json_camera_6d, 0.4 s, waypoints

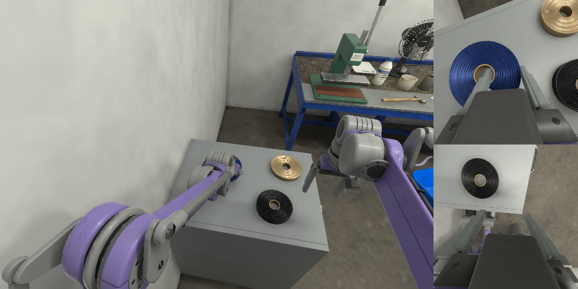R 319 141 645, 0 71 70, 98 13 -13, 80. L 72 104 871, 26 21 94, 89 32 -32, 55. Camera 774, 0 -71 -70
{"right": {"position": [0.319, 0.141, 0.645], "rotation": [0.180, -0.691, 0.700, 0.984, 0.126, -0.128], "gripper": 0.080}, "left": {"position": [0.072, 0.104, 0.871], "rotation": [0.375, -0.921, 0.105, 0.889, 0.325, -0.324], "gripper": 0.055}}

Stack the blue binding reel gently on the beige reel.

{"right": {"position": [0.319, 0.141, 0.645], "rotation": [0.180, -0.691, 0.700, 0.984, 0.126, -0.128], "gripper": 0.080}, "left": {"position": [0.222, 0.091, 0.884], "rotation": [0.624, -0.780, -0.043, 0.642, 0.543, -0.542], "gripper": 0.045}}
